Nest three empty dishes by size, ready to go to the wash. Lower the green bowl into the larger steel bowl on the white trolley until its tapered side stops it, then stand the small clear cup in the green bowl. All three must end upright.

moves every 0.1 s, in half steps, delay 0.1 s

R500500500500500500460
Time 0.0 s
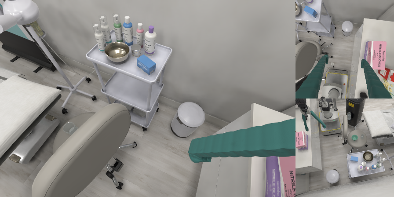C558 R557578253500600500591500458190e493517151

R485498508503500499460
R462494520505500497460
R435486534506502495460
R417486543508502496460
R405486550509502497460
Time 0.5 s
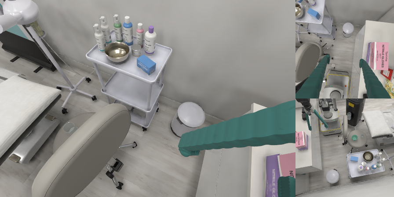C558 R548577258502600503591499458168e488515150

R403482549509502497460
R400482552511502497460
R400484552511502497460
R398482552514502496460
R397482554514502496460
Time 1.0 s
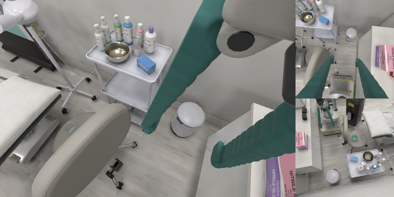C558 R522573271508599510589497455124e475512147

R400482552516502497460
R401486555516502497460
R400482552516502497460
R400486552514502496460
R400490552516502497460
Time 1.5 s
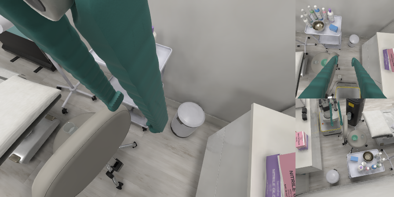C558 R496568285515597521588497453079e462510144

R398496552516502497460
R398498550516502497467
R398508552516502497500
R398516550516502497500
R401524549516502497500
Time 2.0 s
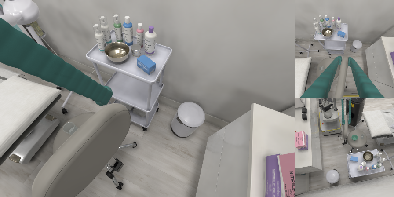C558 R469568299521593531586497450034e451509143

R404538545514502496500
R408550540514502496500
R418568535514500496500
R431580527514500496500
R447594517514500496500
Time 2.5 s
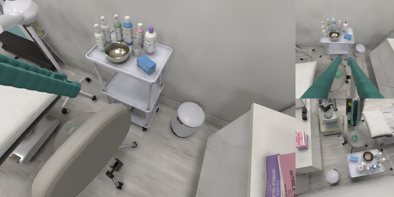C558 R446581310528587541585497447032e441509142

R460604508514502496500
R470608501513502498500
R477612499511500499500
R482612497509500499500
R485614495509500499500
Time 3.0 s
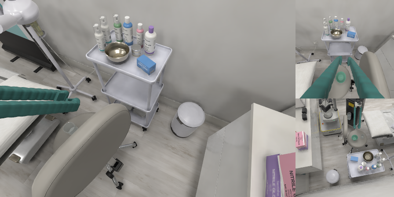C558 R437609311534580549584499445032e437508137

R483614493507500498500
R488614492507502498500
R490614491504502499500
R491612489503500499500
R493612489
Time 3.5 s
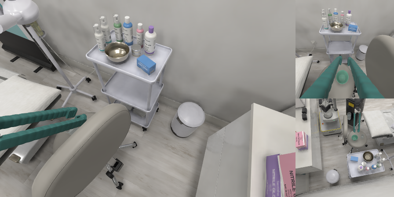C558 R433639310537575554583500444032e433509139

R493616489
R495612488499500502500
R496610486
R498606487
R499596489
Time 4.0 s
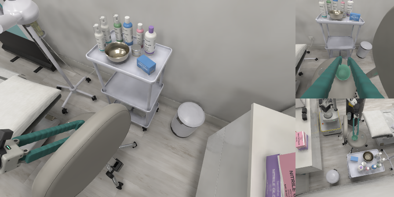C558 R432668307538575555583500444032e428513150

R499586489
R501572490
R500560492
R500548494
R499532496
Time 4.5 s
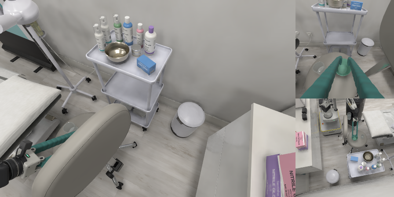C558 R432688304537575555583500444032e424518160

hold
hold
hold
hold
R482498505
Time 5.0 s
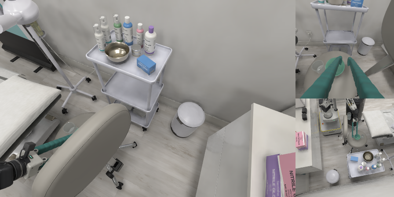C558 R432691304537575554583500444032e423519162

R463494511
R452494512
R457494512
R463496511
R470496509
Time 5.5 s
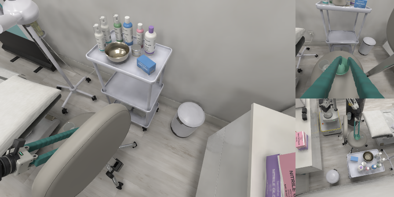C558 R422689306537575554583500444032e419521163

R484496505
R494498500
hold
hold
hold
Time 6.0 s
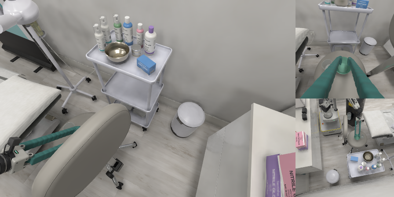C558 R419689307537575554583500444032e417521164

R503518505499500502500
R503536509
R503544511
R502538507
R503532503
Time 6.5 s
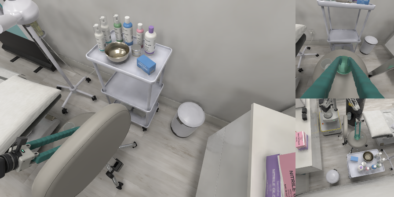C558 R419696309537576554583500444032e416524168

R502524501
R500512500
hold
hold
R500500500500498500525
